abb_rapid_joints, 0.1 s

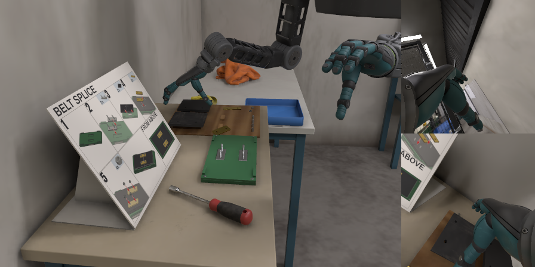R joints -10 12 -2 118 -15 -81 48, 445 -332 79, 1 1 -100, 75 -66 0, 96, tips 15 -30 112, 21 124 112, 4 125 114, -13 125 110. L joints -9 46 -15 129 -44 -53 78, 539 324 299, 79 22 -57, -55 -15 -82, 96, tips 15 12 123, 21 -106 124, 4 -106 125, -13 -107 122. Torso joints 552. Base. Camera 1045 698 479, -49 -78 -39, -84 54 -2
T_ROB_R: MoveAbsJ [-10.5,12.1,-2.1,118.1,-15.3,-81.2,47.6], vmax, fine, tool0;
T_ROB_R: g_MoveTo 96.0;
T_ROB_R: Set_thumb [15.4,-30.2,111.9];
T_ROB_R: Set_index [20.9,123.6,112.3];
T_ROB_R: Set_middle [4.0,124.6,113.6];
T_ROB_R: Set_ring [-12.6,124.8,109.6];
T_ROB_L: MoveAbsJ [-9.5,45.6,-14.6,129.5,-44.1,-52.5,78.3], vmax, fine, tool0;
T_ROB_L: g_MoveTo 96.0;
T_ROB_L: Set_thumb [15.0,12.0,123.1];
T_ROB_L: Set_index [21.1,-105.7,124.2];
T_ROB_L: Set_middle [4.0,-106.2,125.3];
T_ROB_L: Set_ring [-12.5,-106.9,121.6];
Set_torso [552.3];
Set_base [0.0,0.0,0.0];

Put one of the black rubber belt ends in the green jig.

T_ROB_R: MoveAbsJ [-11.0,11.8,-2.3,115.8,-15.9,-78.5,48.5], vmax, fine, tool0;
T_ROB_R: Set_thumb [15.4,-30.5,111.7];
T_ROB_R: Set_index [20.9,123.8,112.3];
T_ROB_R: Set_middle [4.0,124.8,113.5];
T_ROB_R: Set_ring [-12.5,124.8,109.7];
T_ROB_L: Set_thumb [15.0,11.9,123.1];
T_ROB_L: Set_index [21.1,-105.6,124.2];
Set_base [-0.1,-0.1,0.0];
